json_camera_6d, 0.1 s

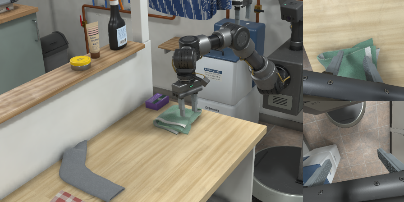R 453 -407 2293, 4 90 44, -57 39 -73, 110. L 140 37 1744, 9 92 39, -80 30 -51, 48. Camera 879, -4 -90 -44
{"right": {"position": [0.453, -0.407, 2.293], "rotation": [0.824, 0.220, -0.523, -0.566, 0.388, -0.728], "gripper": 0.110}, "left": {"position": [0.140, 0.037, 1.744], "rotation": [0.587, 0.265, -0.765, -0.804, 0.300, -0.513], "gripper": 0.048}}

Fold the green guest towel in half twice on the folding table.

{"right": {"position": [0.453, -0.407, 2.292], "rotation": [0.824, 0.220, -0.523, -0.566, 0.388, -0.728], "gripper": 0.110}, "left": {"position": [0.133, 0.046, 1.731], "rotation": [0.446, 0.303, -0.842, -0.891, 0.235, -0.388], "gripper": 0.043}}
